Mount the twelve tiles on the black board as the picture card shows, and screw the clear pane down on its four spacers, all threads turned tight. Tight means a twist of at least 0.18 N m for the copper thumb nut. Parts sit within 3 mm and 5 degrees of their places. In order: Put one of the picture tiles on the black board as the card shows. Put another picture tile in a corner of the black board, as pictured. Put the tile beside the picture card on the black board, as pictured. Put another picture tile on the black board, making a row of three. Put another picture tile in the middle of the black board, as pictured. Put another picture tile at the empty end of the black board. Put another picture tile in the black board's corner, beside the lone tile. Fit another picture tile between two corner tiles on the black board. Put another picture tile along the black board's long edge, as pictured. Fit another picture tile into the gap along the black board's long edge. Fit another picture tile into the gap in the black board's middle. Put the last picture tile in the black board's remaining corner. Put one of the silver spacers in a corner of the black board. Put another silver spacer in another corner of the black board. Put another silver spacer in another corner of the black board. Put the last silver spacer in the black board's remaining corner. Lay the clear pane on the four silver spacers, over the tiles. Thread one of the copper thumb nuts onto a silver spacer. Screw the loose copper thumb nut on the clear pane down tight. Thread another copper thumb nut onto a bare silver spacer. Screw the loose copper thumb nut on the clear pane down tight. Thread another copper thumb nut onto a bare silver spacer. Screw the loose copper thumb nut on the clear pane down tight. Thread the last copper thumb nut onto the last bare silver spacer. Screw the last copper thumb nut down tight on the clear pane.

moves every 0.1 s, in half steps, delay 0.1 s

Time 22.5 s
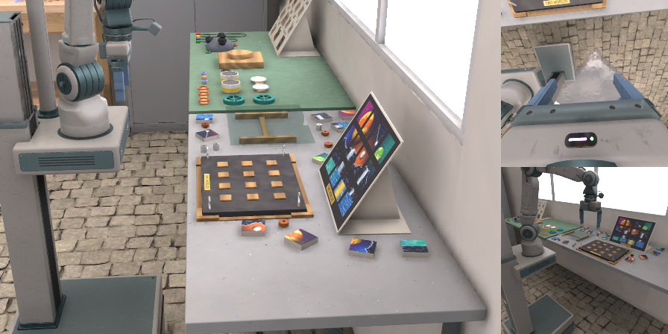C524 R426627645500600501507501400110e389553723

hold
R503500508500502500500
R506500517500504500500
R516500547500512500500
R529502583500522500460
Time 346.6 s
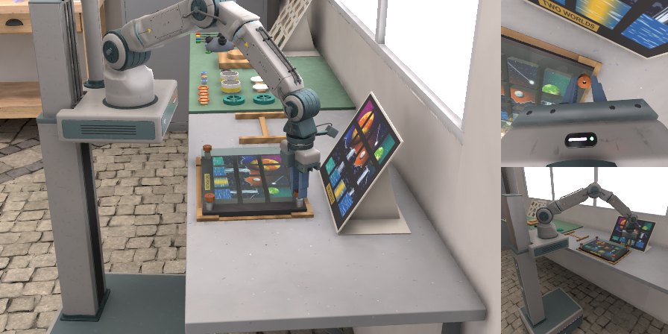C524 R532690636500600500538500408025e479584687

R500504504501618502500
R500504504501618502500
R500504504501620502500
R502504504502620499500
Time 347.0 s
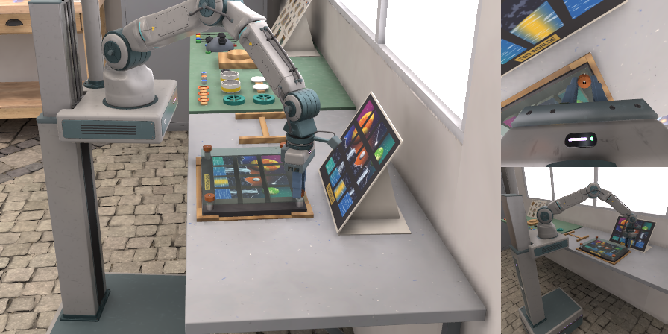C524 R533690636500600500456500410024e483585692

R502504504500620500500
R501504502500620500500
R501504502502620499500e525518528
R501504502502620499500
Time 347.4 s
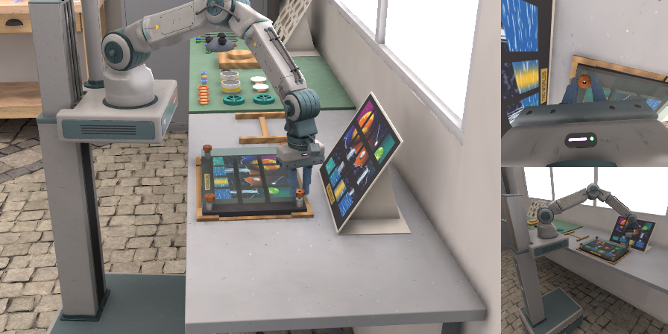C524 R533690637501600500404501473024e487587697

R501504502500618500500
R501504502500618500500
R501504502500620500500
R501504502500620500500
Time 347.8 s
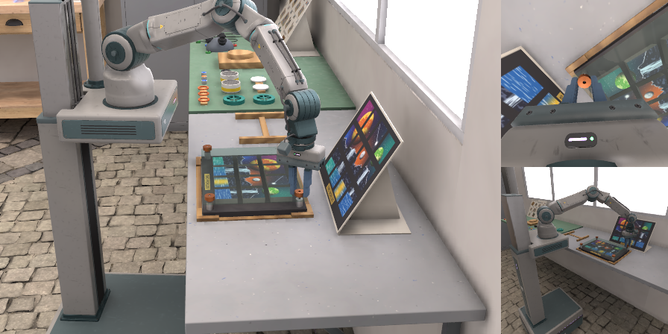C524 R533690636501600499416501554024e492590703

R500504500500620500500
R498504501500620500500
R498504501500620500500
R498504501500620500500
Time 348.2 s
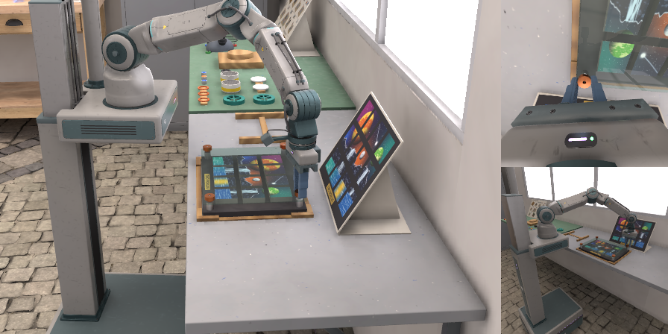C524 R534690636500600499485501599024e495594706

R498504501500620500500
R498504501500616500500e516526519
R498504501500602500500
R498504501500580500500
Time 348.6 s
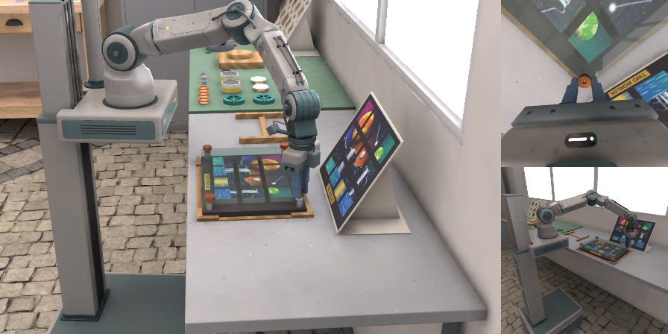C524 R534690635500600499563501578024e498598709

R498504501500548500500
hold
hold
hold
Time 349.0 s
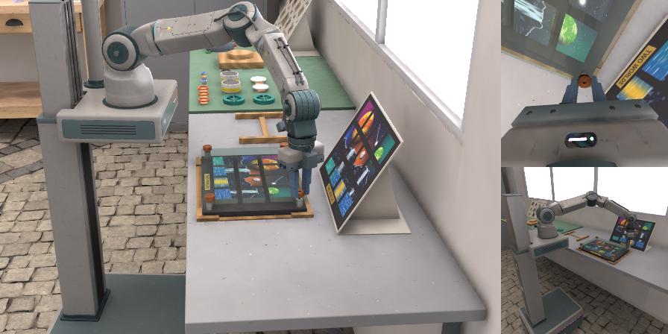C524 R533690635500600499582501557024e499600711

R499504503501476502515
R499504503501446502510
R501502502500416500500
R500498500502396499500
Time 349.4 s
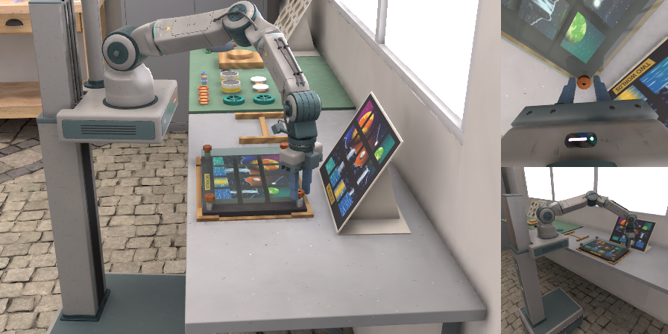C524 R534691636499600499566501575034e498599710

R498498501500386500500
R499498503500384500500e490482489
R499500503500384500500
R501500502500382500500
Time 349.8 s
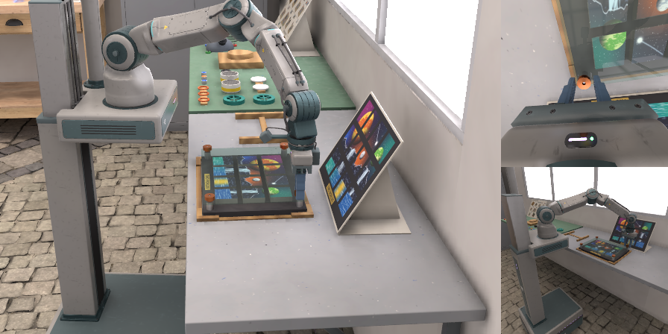C524 R533691636500600499490501600034e496595707

R500498500500382500500
R498498501500384500500
R498498501500384500500
R499500498500382500500
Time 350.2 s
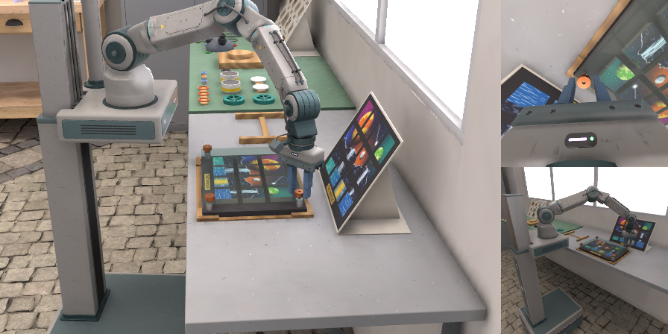C524 R533691637501600499419501559034e493591704

R501498497500382500500e484488481
R500498500501384502500
R501498502501384502500
R500498500500384500500
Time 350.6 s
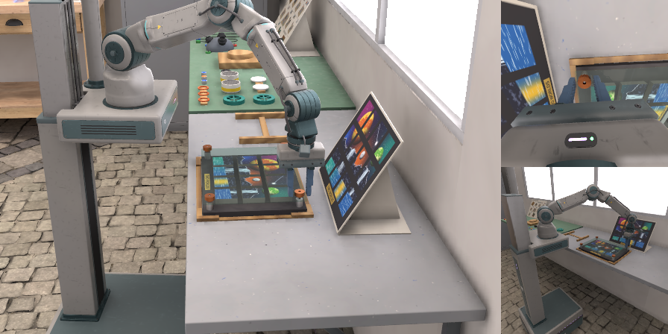C524 R533691637500600500402500479034e489588699

R497500499500384500500
R498500501500382500500
R501500502500382500500
R500500500500384500500
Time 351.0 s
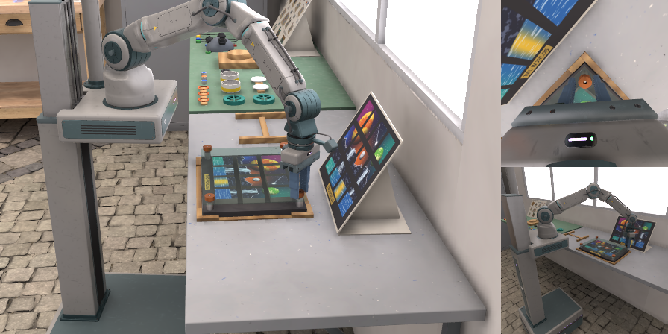C524 R533690636500600500451500413034e485586694

R500500500500384500500
R500498500500384500500
R500498500500384500500
R500500500500386500500
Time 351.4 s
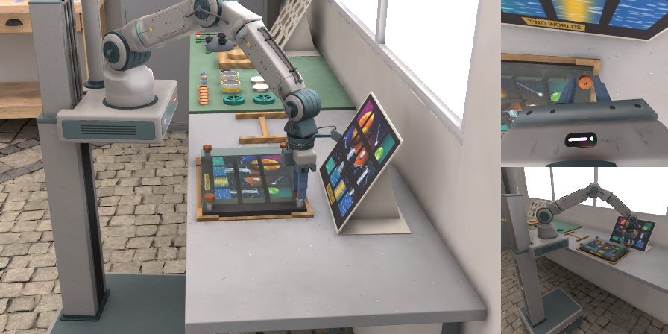C524 R533690636500600500532500405034e480584689

R501500497500402500500e487502482
R499500498500424500484
R500500500500456500500
hold
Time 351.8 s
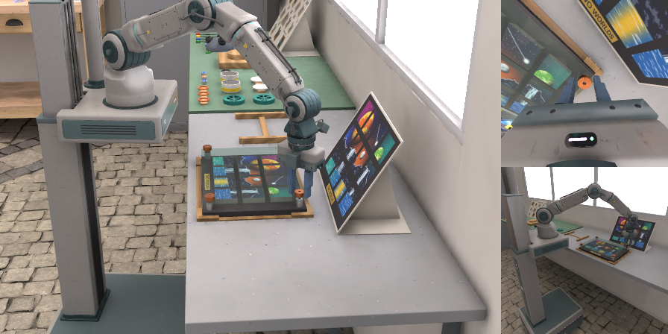C524 R533690636500600500582500443025e477584685

hold
hold
R498498501500500500500
R498498501500500500490
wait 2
R498498501500530500500
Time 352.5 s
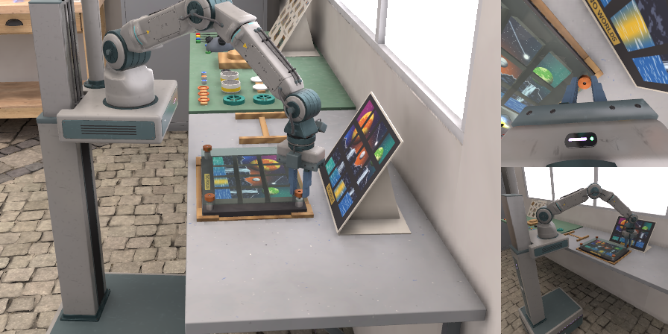C524 R533690636500600500584500446025e476584684

R498498501500562500500
R499500503500590500500
R499500503500606500500
R499498503500614500500
